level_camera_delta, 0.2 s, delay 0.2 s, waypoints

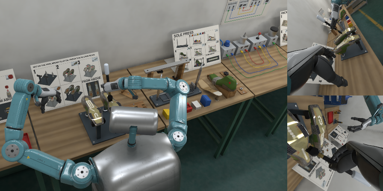R -90 1139 1207, -23 59 77, -94 7 -33, 8, tips 15 34 124, 21 58 125, 5 56 126. L -366 1140 1033, 0 100 0, -62 0 -78, 85, tips 15 3 125, 21 -97 125, 4 -97 125. Base. Camera 1433, 7 70 71, 100 -9 0

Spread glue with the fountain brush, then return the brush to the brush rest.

R499509505500500500492t502516495i499488495m500497499 L500500500500501500500t500501500i501499500m500500500 B500500500
